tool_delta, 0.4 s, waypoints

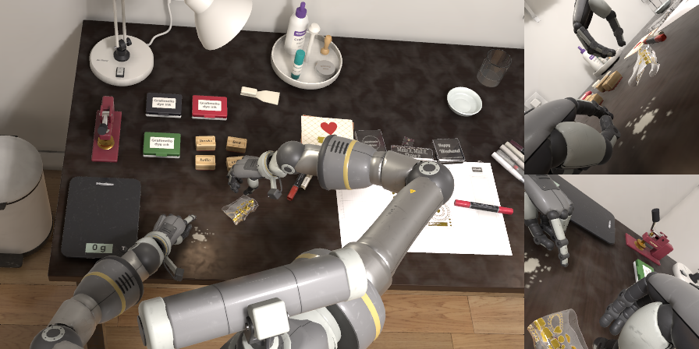R 140 1525 993, 0 100 -1, -93 0 36, 11, tips 13 27 104, 18 51 105, 3 52 105, -11 51 102, -23 53 92. L 2 1597 900, 14 93 35, -39 37 -84, 0, tips 27 -65 80, 24 -92 102, 5 -33 54, -8 -32 50, -18 -32 46. Camera 2360, 10 82 56, 99 -12 0

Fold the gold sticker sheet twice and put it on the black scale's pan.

R527499510511502538489t501510497i500494499m500498499r500500500l500500500 L500500500t500500500i500500500m499500500r500500500l500501501
